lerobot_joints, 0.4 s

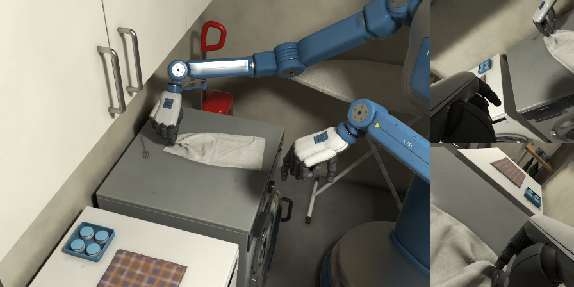R joints 35 38 -6 54 67 -74 -67, 803 -594 884, 2 -2 -100, 71 71 0, 0, tips 22 55 175, 26 75 177, 9 64 89, -14 61 80, -31 59 73. L joints 79 35 -93 126 43 -71 67, 598 -24 1084, 1 -1 -100, -86 50 -1, 79, tips 21 2 177, 21 -135 178, 8 -62 105, -14 -57 94, -30 -56 85. Torso joints 533. Camera 1300 740 2044, -35 -68 -64, -89 46 0
{"right_j1.pos": 35.1, "right_j2.pos": 38.1, "right_j3.pos": -5.7, "right_j4.pos": 53.7, "right_j5.pos": 66.9, "right_j6.pos": -74.1, "right_j7.pos": -67.4, "right_grip.pos": 0, "right_thumb_x.pos": 21.8, "right_thumb_y.pos": 55.5, "right_thumb_z.pos": 175.1, "right_index_x.pos": 25.7, "right_index_y.pos": 75.1, "right_index_z.pos": 177.0, "right_middle_x.pos": 9.4, "right_middle_y.pos": 63.9, "right_middle_z.pos": 88.6, "right_ring_x.pos": -14.0, "right_ring_y.pos": 61.2, "right_ring_z.pos": 79.7, "right_little_x.pos": -31.3, "right_little_y.pos": 59.2, "right_little_z.pos": 72.7, "left_j1.pos": 79.0, "left_j2.pos": 34.9, "left_j3.pos": -92.5, "left_j4.pos": 125.6, "left_j5.pos": 43.0, "left_j6.pos": -71.0, "left_j7.pos": 67.5, "left_grip.pos": 58, "left_thumb_x.pos": 20.9, "left_thumb_y.pos": 1.9, "left_thumb_z.pos": 176.7, "left_index_x.pos": 20.9, "left_index_y.pos": -134.6, "left_index_z.pos": 178.1, "left_middle_x.pos": 8.4, "left_middle_y.pos": -61.9, "left_middle_z.pos": 105.1, "left_ring_x.pos": -14.3, "left_ring_y.pos": -57.3, "left_ring_z.pos": 93.5, "left_little_x.pos": -30.2, "left_little_y.pos": -55.5, "left_little_z.pos": 84.8, "t1.pos": 533.0}

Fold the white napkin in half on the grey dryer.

{"right_j1.pos": 35.9, "right_j2.pos": 37.5, "right_j3.pos": -6.1, "right_j4.pos": 52.5, "right_j5.pos": 66.7, "right_j6.pos": -73.9, "right_j7.pos": -67.6, "right_grip.pos": 0, "right_thumb_x.pos": 23.8, "right_thumb_y.pos": 78.6, "right_thumb_z.pos": 166.1, "right_index_x.pos": 27.8, "right_index_y.pos": 53.2, "right_index_z.pos": 167.0, "right_middle_x.pos": 9.4, "right_middle_y.pos": 63.4, "right_middle_z.pos": 89.4, "right_ring_x.pos": -14.2, "right_ring_y.pos": 61.4, "right_ring_z.pos": 79.4, "right_little_x.pos": -30.3, "right_little_y.pos": 59.1, "right_little_z.pos": 73.6, "left_j1.pos": 79.0, "left_j2.pos": 34.9, "left_j3.pos": -92.5, "left_j4.pos": 125.7, "left_j5.pos": 43.1, "left_j6.pos": -71.0, "left_j7.pos": 67.5, "left_grip.pos": 58, "left_thumb_x.pos": 20.9, "left_thumb_y.pos": 1.9, "left_thumb_z.pos": 176.7, "left_index_x.pos": 20.9, "left_index_y.pos": -134.7, "left_index_z.pos": 178.1, "left_middle_x.pos": 8.8, "left_middle_y.pos": -61.5, "left_middle_z.pos": 104.6, "left_ring_x.pos": -14.4, "left_ring_y.pos": -57.8, "left_ring_z.pos": 92.8, "left_little_x.pos": -30.3, "left_little_y.pos": -55.9, "left_little_z.pos": 84.0, "t1.pos": 533.0}
